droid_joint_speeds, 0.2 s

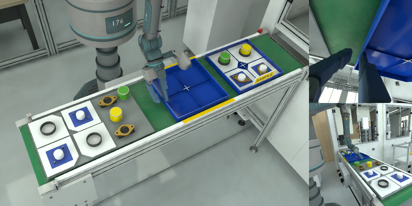R joints 4 63 121 3 -38 1, 559 -44 32, 55 -7 -83, 13 99 0, 24. Torso joints 292. Camera 1166 -608 1030, -48 40 -78, 60 80 4

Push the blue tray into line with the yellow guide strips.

[-0.02, -0.05, 0.03, 0.02, 0.02, 0.00, 0.74, 0.000]
